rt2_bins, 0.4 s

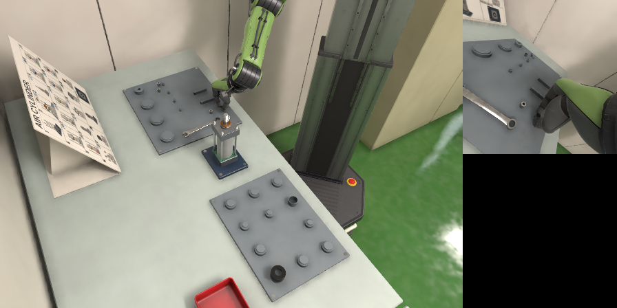R 224 -414 15, 0 0 -100, -63 -77 0, 1, tips 15 35 124, 16 60 125, 6 43 73, -10 40 65. Base. Camera 1123 -170 881, -62 -14 -77, -26 97 3

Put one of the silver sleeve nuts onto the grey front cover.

0 128 128 130 128 127 129 255 129 133 126 129 123 126 128 128 125 128 128 125 128 128 128
